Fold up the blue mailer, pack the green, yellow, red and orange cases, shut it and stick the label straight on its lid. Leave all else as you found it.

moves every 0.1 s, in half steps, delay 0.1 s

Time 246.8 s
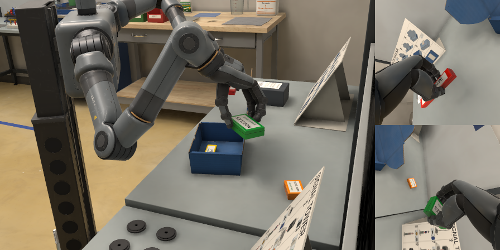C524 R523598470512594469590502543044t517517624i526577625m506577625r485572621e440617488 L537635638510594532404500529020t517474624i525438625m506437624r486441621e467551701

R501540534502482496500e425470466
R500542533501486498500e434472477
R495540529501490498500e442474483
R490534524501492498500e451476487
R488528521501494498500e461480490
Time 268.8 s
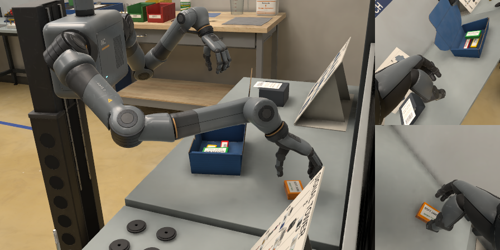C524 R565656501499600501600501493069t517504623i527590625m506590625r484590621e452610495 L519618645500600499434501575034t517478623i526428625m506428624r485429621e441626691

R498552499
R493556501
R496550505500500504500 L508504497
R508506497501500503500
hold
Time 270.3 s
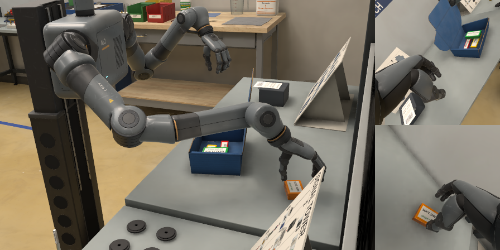C524 R568656499503600501600497493069t517504623i527590625m506590625r484590621e453611496 L519617644500600499434501575034t517478623i526428625m506428624r485429621e441626692

R501500503 L501502503
R500498500503500499500
R499492497509500500500
R498486495518500500500
R498480495526500501500
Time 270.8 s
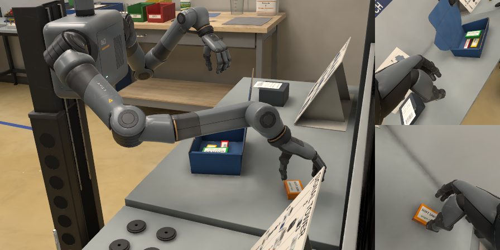C524 R568655499503600506600498493069t517504623i527590625m506590625r484590621e452610496 L519617645500600499434501575034t517478623i526428625m506428624r485429621e441626692

R495480496530500501500
R492478498531500500500
R487484498527500500500
R487490498520500501500
R491496500511500501500
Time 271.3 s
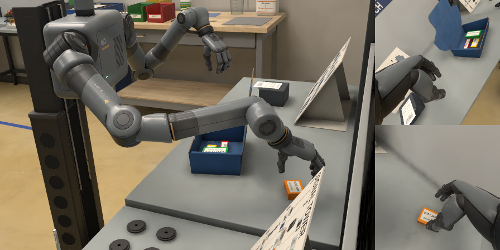C524 R566650499502595531600500492069t517504623i527590625m506590625r484590621e451609494 L519618645500600499434501575034t517478623i526428625m506428624r485429621e441626691

R497498501504500500500
hold
hold
R499530502
R497560501500498500500
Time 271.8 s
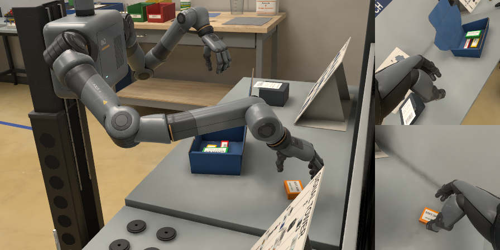C524 R565650499503594535600500492069t517504623i527590625m506590625r484590621e450609493 L519618645500600499434501575034t517478623i526428625m506428624r485429621e441626691

R497572501
R498564499
R498538499
R499512502
hold
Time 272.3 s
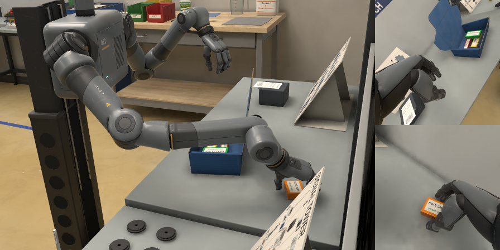C524 R565665499502594535600500493069t517504623i527590625m506590625r484589621e451613497 L519618645500600499434501575034t517478623i526428625m506428624r485429621e441626692

hold
Rt500504500i500498500m500497500r500497500
Rt500506500i500496500m500495500r500495500
Rt500506500i500496500
Rt500505500i500496500m500495500r500495500
Rt500504500i500496500m500495500r500495500
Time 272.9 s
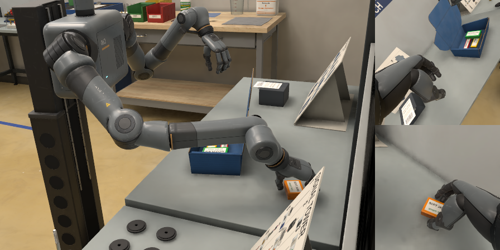C524 R565665500502594535600500493060t517510623i527586625m506586625r484586621e451613497 L519618645500600499434501575034t517478623i526428625m506428624r485429621e441626691

Rt500504500i500496500m500495500r500495500
Rt500504500i500495500m500494499r500495500
Rt500504500i500495500m500494499r500495500
Rt500504500i500495500m500495500r500495500
Ri500495500m500500501r500495500
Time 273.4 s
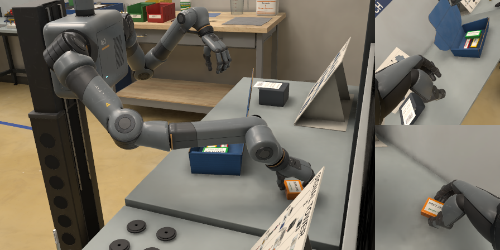C524 R565665500502594535600500493047t517515624i526579625m506578624r485578621e451613497 L519618645500600499434501575034t517478623i526428625m506428624r485429621e441626691

Rt500499500i500495500m500501500r500495500
Rt500501500i500499500m500499500r500499500
Rt501515498i499493499m500494499r500498500
Rt502531493i499486497m500490498r500497499
Rt503540488i498479495m500488497r500495499
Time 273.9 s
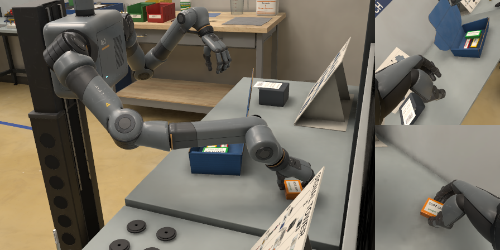C524 R565665500502594535600500493044t517516624i526576625m506576625r485576621e451613497 L519618645500600499434501575034t517478623i526428625m506428624r485429621e441626691

Rr500494499
Rt503539487i498477494m500486496
R498496499t504539487
R498472499500498500500
R493444497
R470422492
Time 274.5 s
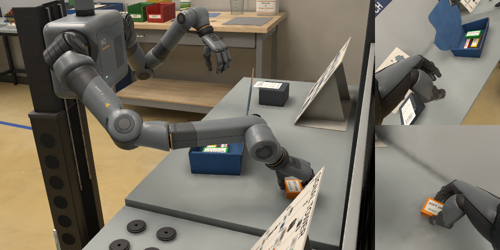C524 R564661499502594535600500494042t517517623i526575625m506576625r485576621e450612495 L519618645500600499434501575034t517478623i526428625m506428624r485429621e441626691

R443416486
R417430480502502501500
R399450475502502501500
R390462475502502501500e395504451
R388466475502502501500
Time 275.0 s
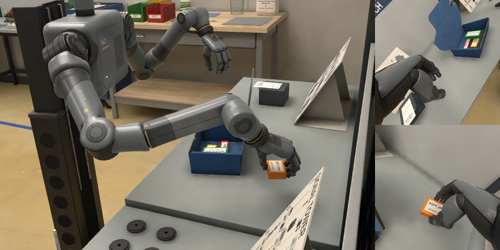C524 R547644495503594534600500493042t517517623i526575625m506576625r485576621e433614484 L519618645500600499434501575034t517478623i526428625m506428624r485429621e441626691

R388468475501502503500
R388468475501502503500
R389466477502502501500
R393466488502502501500
R417472529501502503500
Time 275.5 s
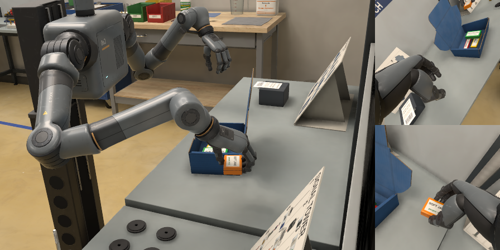C524 R517635489504594534599499490042t517517623i526575625m506576625r485576621e403612476 L519618645500600499434501575034t517478623i526428625m506428624r485429621e442626691

R449482573501502503500
R484494601501502503500
R509502613
R518502618502502501500
R517502617
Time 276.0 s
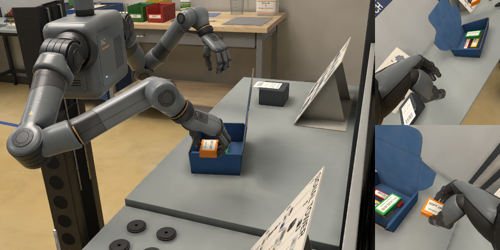C524 R506631508504594534599500487042t517517623i526575625m506576625r485576621e394613478 L519618645500600499434501575034t517478623i526428625m506428624r485429621e441626691

R515504616500502500500
R517504617500504500500
R517504617
R518504615501502498500
R518504615501502498500
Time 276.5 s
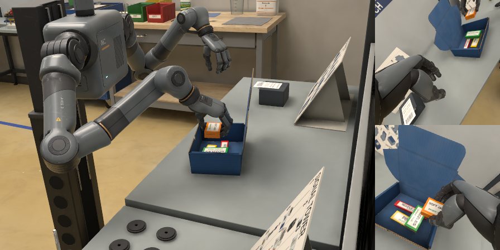C524 R511632540505594534599501484042t517517623i526575625m506576625r485576621e411621484 L519618645500600499434501575034t517478623i526428625m506428624r485429621e441626692

R517510612502502501500
R514534600
R512562581
R507582546
R501586516
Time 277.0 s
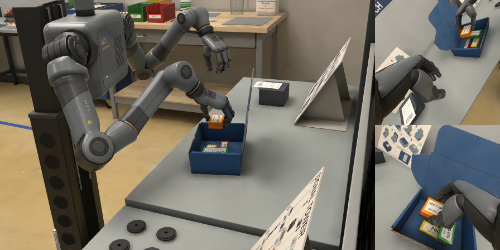C524 R515640569505594534598501483042t517517623i526575625m506576625r485576621e427628497 L519618645500600499434501575034t517478623i526428625m506428624r485429621e441626692

R497574501501500498500
R499554497
R499534497
R501518498
R500508500
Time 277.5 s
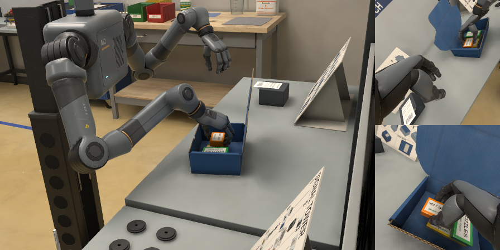C524 R515657571506594535599500483042t517517623i526575625m506576625r485575621e421632500 L519618645500600499434501575034t517478623i526428625m506428624r485429621e441626692

R498502499
R498500499
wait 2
R500500500t502521496i499488498m500493498r500497500
Rt499500500i500499500m500499500r500499500
Rt500499500i500501500m500501500r500501500
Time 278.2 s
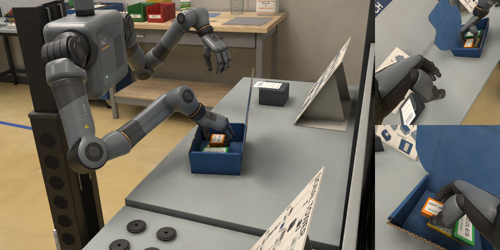C524 R515658571506594535599500483042t517517624i526576625m506576625r485576621e421632500 L519618645500600499434501575034t517478623i526428625m506428624r485429621e441626691

Rt500499500i500502500m500502500r500502500
Rt500500499i500503500m500503500r500503500
Rt500499500i500503500m500503500r500503500
Rt500493500i501507500m500507500r499507500
Rt500495500i500505500m500504500r500505500
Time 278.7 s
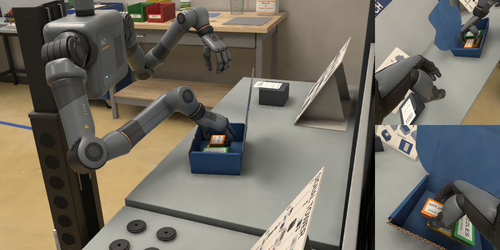C524 R515658571506594535599500483049t516513623i526579625m506579625r485579621e421632500 L519618645500600499434501575034t517478623i526428625m506428624r485429621e441626691

Rt500498500i500502500r500503500
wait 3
R500494500
R500486500
R500468500
R500448500e521490493
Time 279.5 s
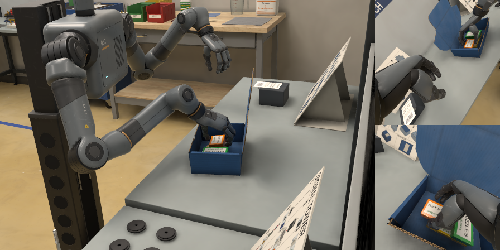C524 R515657571506594535599500483056t516510624i527583625m506583625r484583621e421632500 L519618645500600499434501575034t517478623i526428625m506428624r485429621e441626691

R500436500e528486493
R500432500
R500432500
R500434500
R499450502
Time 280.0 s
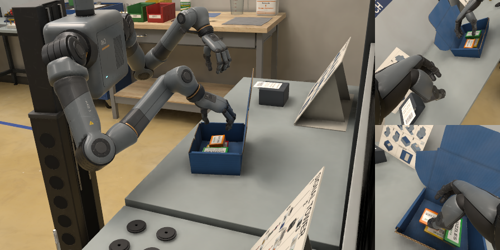C524 R515640571506594535598500483056t516510624i527583625m506583625r484583621e428629499 L519618645500600499434501575034t517478623i526428625m506428624r485429621e441626691

R499476502
hold
R501500498
hold
hold
B499500500
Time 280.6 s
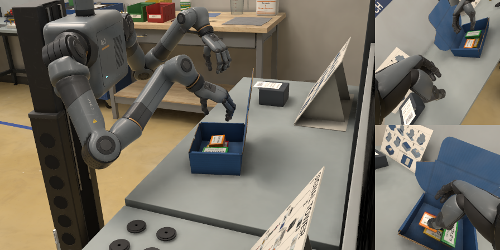C524 R515634571506594535599500483056t516510624i527583625m506583625r484583621e431628499 L519618645500600499434501575034t517478623i526428625m506428624r485429621e441626691

B490500500
B476500500
B465500500
B463500500
B472500500
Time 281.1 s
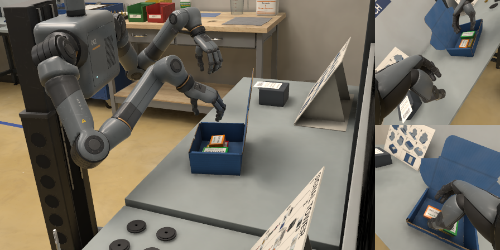C524 R505634573506594535599500483056t516510624i527583625m506583625r484583621e422628501 L508618647500600499434501575034t517478623i526428625m506428624r485429621e433626694

B488500500
hold
hold
hold
hold
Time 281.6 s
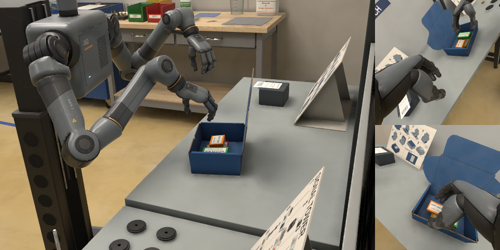C524 R501634574505594535599501483056t516510624i527583625m506583625r484583621e415628503 L504618648500600499434501575034t517478623i526428625m506428624r485429621e426626695

hold
hold
hold
hold
hold
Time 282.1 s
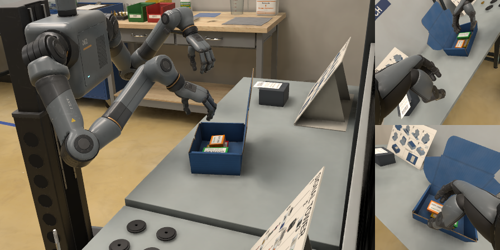C524 R500634574506594535599500483056t516510624i527583625m506583625r484583621e415628503 L504618648500600499434501575034t517478623i526428625m506428624r485429621e426626695

R495494478496492498500
R493492450495482497500
R490488424493474497500
R487484407490468497500
R485482402488466497500
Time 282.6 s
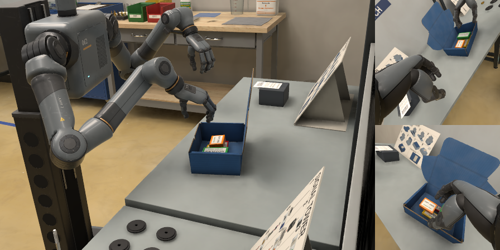C524 R498632562503595531600498498056t516510624i527583625m506583625r484583621e410625495 L503618648500600499434501575034t517478623i526428625m506428624r485429621e426626695

R485482402488466497500
R486482400488466497500
R488482401488466497500
R488482401488464497500
R488482401489464495500
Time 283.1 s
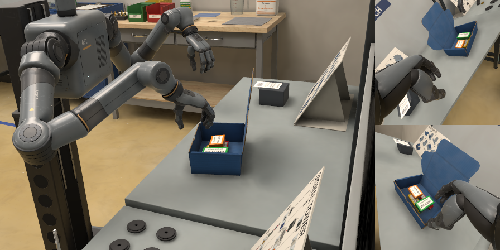C524 R494627534498598520595496531056t516510624i527583625m506583625r484583621e396611480 L503618648500600499434501575034t517478623i526428625m506428624r485429621e426626695

R487484403488466497500
R487484403488466497500
R485486402488466497500
R485486402488466497500
R486486409488468497500
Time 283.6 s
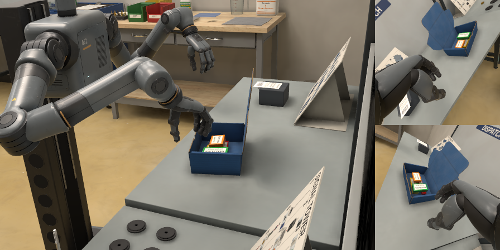C524 R490623506498600509580496560056t516510624i527583625m506583625r484583621e388600474 L503618648500600499434501575034t517478623i526428625m506428624r485429621e426626695

R488488419488470497500
R490490438492478498500
R494492457494484499500
R498498477
R499500493
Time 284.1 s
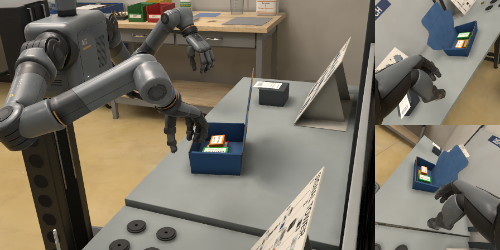C524 R487620489500600501564499577056t516510624i527583625m506583625r484583621e389596472 L503618648500600499434501575034t517478623i526428625m506428624r485429621e426626695

hold
hold
hold
Lt515495501i501489501m500495502r500499500
Lt540475493i503467497m500478504r499487502
Lt551454478i505448486m500445495r496461499
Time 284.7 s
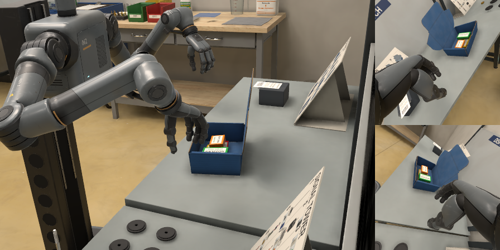C524 R487620488499600501564500576056t516510624i527583625m506583625r484583621e389596472 L503618648500600499434501575036t525476624i526422625m506425626r485428621e426626695

Lt536440462i506445474m500431479r495444488
Lt501440457i504465478m500446474r495445476
Lt485460470i502483486m500473481r496466478
Lt486481486i501492492m500490491
Lr499495494
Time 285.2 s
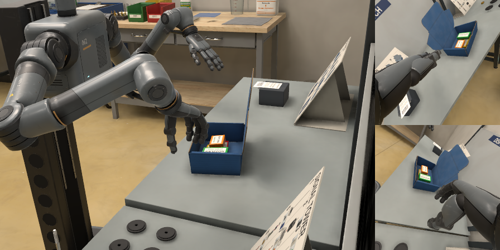C524 R487620488499600501564500576056t516510624i527583625m506583625r484583621e389596472 L503618648500600499434501575029t561400576i533361600m506349604r479359601e426626695

Rt501501500 Lt498498499
Rt516509501i501510499m500504500 Lm500499498
Rt542529495i503528494m500516501r499511500
Rt553551479i505548482m500542497r497531496 Lm500500499
Rt538567461i505547475m500555485r495549484 Lm500501501
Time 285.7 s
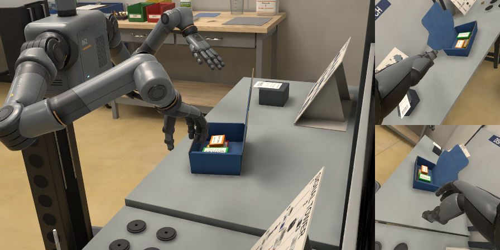C524 R487620488499600501564500576055t546526623i529602622m506594626r484590622e389596472 L503618648500600499434501575029t558397574i533357596m506346600r478356597e426626695

Rt497569455i503530479m500545481r496544481
Rt484545469m500523485r497525485
Rt483521487i501505494m500510491r499510491
Rt494505497m500508492r499504495
R503498504t497502499m500506494r499505494 L501500498
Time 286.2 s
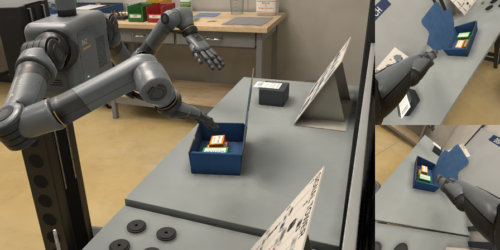C524 R487620488499600501564500576026t560602575i533642597m506648606r479640602e389596472 L503618648500600499434501575028t558397574i533357596m506347602r478356597e426626695

R511488519502508496500t500500499 L507500490492492503500
R521476539504516491500 L515502478483484507500
R531462560506524483500t499500500 L521502466472478511500
R541452576508530479500 L525502457467472513500
R544448584510532480500 L526502455464468514500
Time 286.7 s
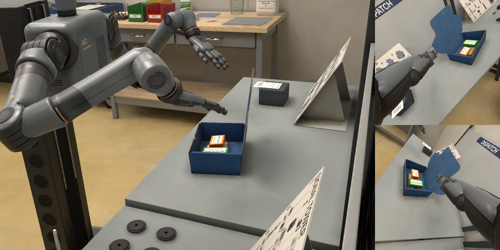C524 R493614498508600503574492566029t559603574i533643596m506653602r478644597e389597472 L507618642495598483424507565028t558397574i533357596m506347602r478356597e427629692

R546452584510532478500 L527504453464468514500
R548458585510532478500e529522509 L529504454465468512500
R550466589510532478500e546528516 L529504454465468512500
R553480592509534478500e556534523 L527506453464468514500
R552496594509534478500e562550537 L527506453464470514500
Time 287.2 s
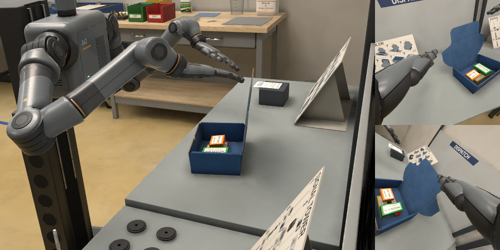C524 R507602522528596506588472539028t558603574i533643596m506653602r478644597e397601474 L515618628492586449407512535028t558397574i533357596m506347602r478356597e428635681

R552506594510532476500 L527506453464470514500
R552514594510532476500 L527506453464468514500
R548516590508530479500 L525506452465468512500
R541514580507526481500 L524508451465468512500e478516449
R532512562505520485500 L524508451464468514500e479508470
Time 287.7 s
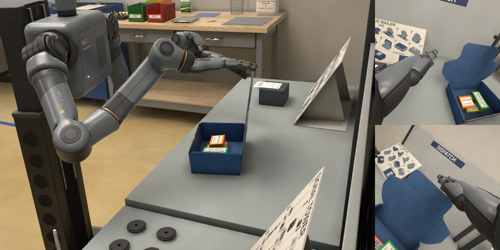C524 R522604546548588503587452509028t558603574i533643596m506653602r478644597e416616489 L522619614501564423400505503028t558397574i533357596m506347602r478356597e424641666

R524512543505514489500 L524506450464468514500e481504484
R515526523 L524506450464468514500e484504483
R508540506 L522508451466468515500e485504477
R501538498 L520506454470472512500e488504474
R496528498 L518504458471474510500e492504476
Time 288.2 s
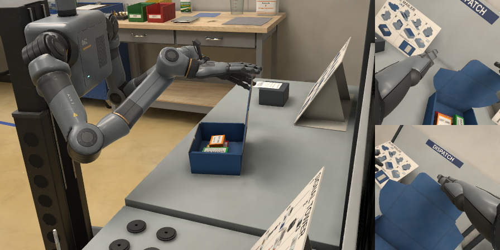C524 R527611554553585501585447500028t558603574i533643596m506653602r478644597e421623499 L530620601520537409404487474028t558397574i533357596m506347602r478356597e419643659

R488516503 L516504468476480508500e497502483
R478504505 L510502478484486506500e498500490
R468502507 L503500488492492503500e500500496
R461508508
R462512506
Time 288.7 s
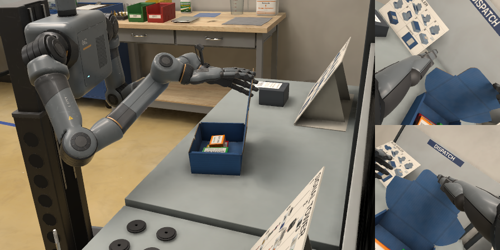C524 R521614555553584501584447500028t558603574i533643596m506653601r478644597e416625499 L533621594531524408410477464028t558397574i533357596m506347602r478356597e418644655

R464518505r500499501
R469526505m500499501r500499502
R471532506m500496504
R473532505m500499501
R478532505
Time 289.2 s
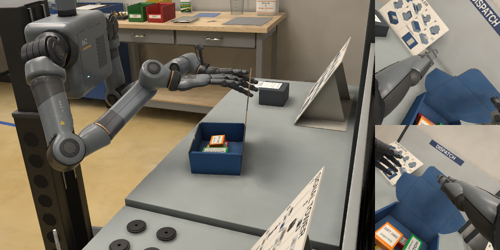C524 R512620557553584501584447500028t558603574i533643596m506652602r478644597e407628499 L533621594531524408410477464028t558397574i533357596m506347602r478356597e418644655

R482534505
R486534502499500502500r500500499
R487522500499502515500e504496495
R484508501500500527500
R488500503501500521500
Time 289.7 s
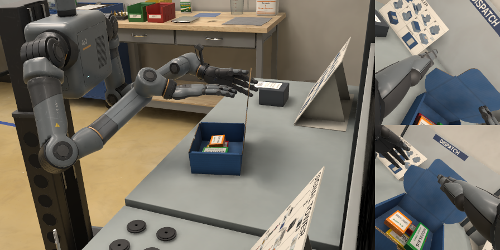C524 R507628557547588500588453499028t558603574i533643596m506653601r478644597e401630499 L533620594531524408410477464028t558397574i533357596m506347602r478356597e418644655

R493496501499500506500
R497482501500500487500
R495466502500500473500
R488440503499500479500
R485422504
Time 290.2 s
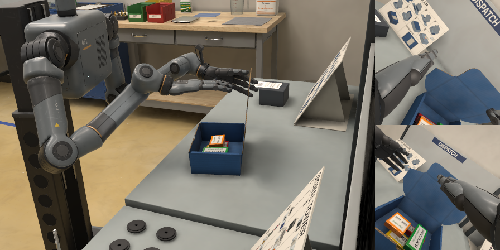C524 R505623558552585500585448500028t558603574i533643596m506653601r478644597e401630498 L533621594531524408410477464028t558397574i533357596m506347602r478356597e418644655

R490446502
hold
hold
R500500500
hold
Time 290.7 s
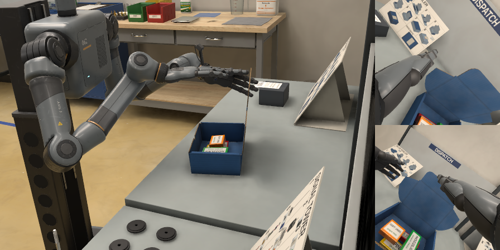C524 R504613558553585500585447500028t558603574i533643596m506653601r478644597e405629499 L533621594531524408410477464028t558397574i533357596m506347602r478356597e418644655

hold
R501484498511502501500e504498500 Le503500508
R503468495523506502500e509502504 Le504498515
R505454485534508503500 Le505498518
R509450473540510504500 Le506498521
R515458456544510506500 Le506496521
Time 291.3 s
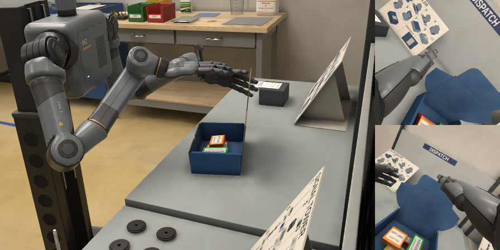C524 R504607557552584512585449489028t558603574i533643596m506653601r478644597e406629500 L533621594531524408410477464028t558397574i533357596m506347602r478356597e419643658

R520472445544512506500 L498500499e504496520
R522486437545512504500 L498500499e504496520
R523496434545512504500 Le505496518
R525500434543512503500
R524504436543512503500 L499500502
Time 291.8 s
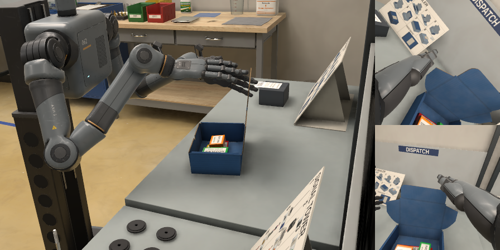C524 R510600543551576541585464461028t558603574i533643596m506653601r478644597e402633504 L533621594531524408410477464028t558397574i533357596m506347602r478356597e421642663

R524506436544512506500
R523510438544512506500
R521522443545512504500
R518536449543512503500
R514550462542512505500
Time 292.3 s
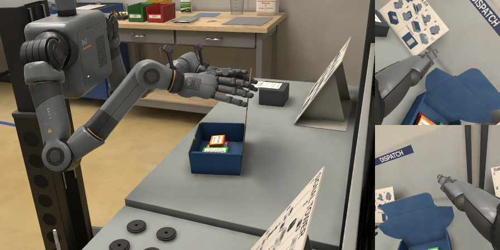C524 R516602527554555564581489442028t558603574i533643596m506653601r478644597e400636509 L533621594531524408410477464028t558397574i533357596m506347602r478356597e421642663

R507562477544512506500
R503562490540512504500
R500556496536510504500
R498544499527508504500 L497498501
R498532504519506502500 L497498496
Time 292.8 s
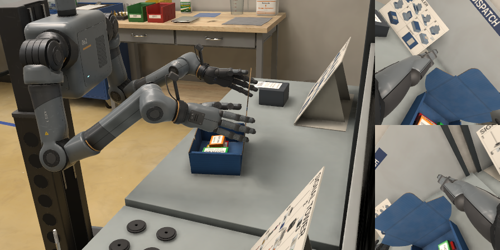C524 R518616521559530575574517435028t558603574i533643596m506653601r478644597e393641521 L533621594531524408410477464028t558397574i533357596m506347602r478356597e421642663

R505514527511502501500e489502504 L495500473
R508504548e495500497 L492502452e508504479
R507500546e499502502 L492500452e512502490
R504500533e499500502 L492498467e510500498
R492498521e490498493 L485498486e497500501
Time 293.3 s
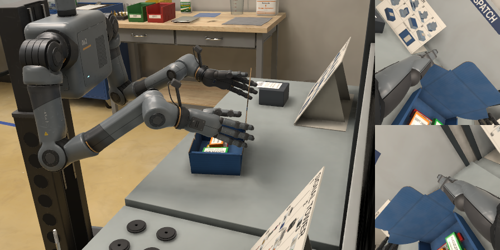C524 R520620529560523576572524435028t558603574i533643596m506653601r478644597e391642524 L531621586531524408410477464028t558397574i533357596m506347602r478356597e422643660

R481496511e478498490 L477498498e483502503
R472496513e472500498 L468498498e474502503
R465498517r500500501e467502508 L462496495e470502501
R466498524e468502516 L462496491e477500511
R472498531 L463496484i500501501e486498520
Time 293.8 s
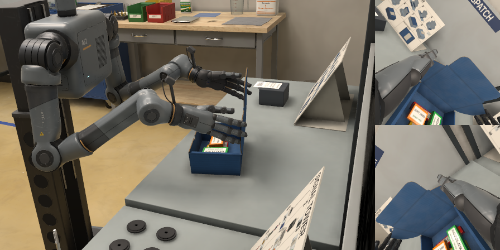C524 R514620533561523576572524435029t558603574i533643596m506654600r478644596e385642524 L524620584531524408410477464029t558397574i533357596m506346600r478356597e417643661

R474498534500496500500 L464496478497504501500e490498515
R477498538500490500500i500499501 L464498474497510501500i500501501m500504505
R476496535503480499500i500498503m500492510 L464498474500520500500i500502502m500505506r500501502
R477496529503470499500m500491511 L468498480500530500500i500503504m500506508r500501502
R480500519500468500500i500496505r500500499 L473498491498532499500i500503504m500505507
